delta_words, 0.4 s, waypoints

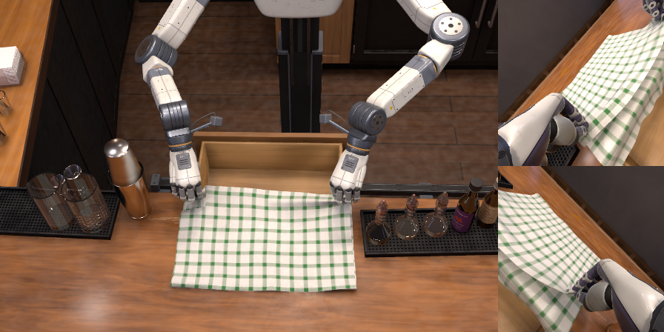R -233 1342 953, 1 100 -6, 17 -6 -98, 0, tips 14 44 124, 23 52 126, 4 49 124, -13 47 122, -28 49 109. L 141 1342 929, -3 100 -6, 46 7 88, 0, tips 15 -42 124, 20 -49 125, 4 -51 126, -13 -46 121, -27 -49 109. Base. Camera 2453, -5 79 61, 100 7 0

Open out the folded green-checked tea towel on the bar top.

R left 3 down 6 away 19 tipaway 2 ccw 19 tipleft 1t503520491i497486494m501497498r500500499l500501500 L left 1 down 6 away 15 tipaway 2 tipright 1 open 1t503478491i499513494m501508496l500499500 B500500500
